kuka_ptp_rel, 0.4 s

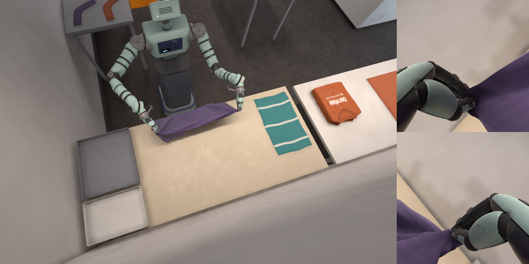R joints 70 64 -57 79 -129 22 -156, 717 -266 228, 55 19 -82, 77 27 58, 0, tips 15 39 102, 18 44 105, 6 43 104. L joints 56 19 25 75 48 -69 -6, 729 325 234, 57 -11 -82, -80 15 -58, 0, tips 16 -36 103, 19 -48 106, 7 -45 105. Torso joints 228. Base. Camera 1211 -166 1430, -32 13 -94, 31 95 3

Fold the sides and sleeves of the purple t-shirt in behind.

R: PTP_REL {A1 0.04, A2 -0.11, A3 -0.09, A4 -0.22, A5 0.18, A6 -0.10, A7 -0.14}
L: PTP_REL {A1 0.08, A2 0.02, A3 -0.03, A4 -0.20, A5 -0.04, A6 0.11, A7 -0.06}
SET_base({forward 63.6, left 0.0, turn_left -0.02})
